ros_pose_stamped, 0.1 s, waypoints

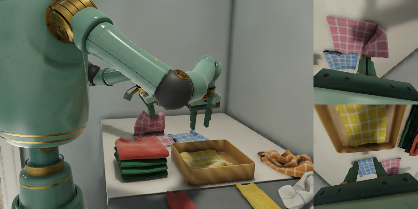R 460 -294 916, 12 23 -97, -96 29 -5, 43. L 425 -58 901, 34 13 -93, 25 94 22, 2. Base. Camera -233 -977 1222, 58 78 -24, 81 -59 1
right_pose: {position: {x: 0.4598, y: -0.2941, z: 0.9163}, orientation: {x: -0.595, y: 0.793, z: 0.057, w: 0.116}}
right_gripper: {position: 0.0429}
left_pose: {position: {x: 0.4247, y: -0.0583, z: 0.9006}, orientation: {x: 0.146, y: 0.972, z: 0.091, w: 0.163}}
left_gripper: {position: 0.0023}
base: {forward: 0.0000, left: 0.0000, turn_left: 0.000}

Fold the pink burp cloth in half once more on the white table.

right_pose: {position: {x: 0.4598, y: -0.2931, z: 0.9165}, orientation: {x: -0.595, y: 0.793, z: 0.057, w: 0.116}}
left_pose: {position: {x: 0.4113, y: -0.0976, z: 0.8732}, orientation: {x: 0.154, y: 0.971, z: 0.082, w: 0.161}}
left_gripper: {position: 0.0000}
base: {forward: 0.0000, left: 0.0001, turn_left: 0.000}
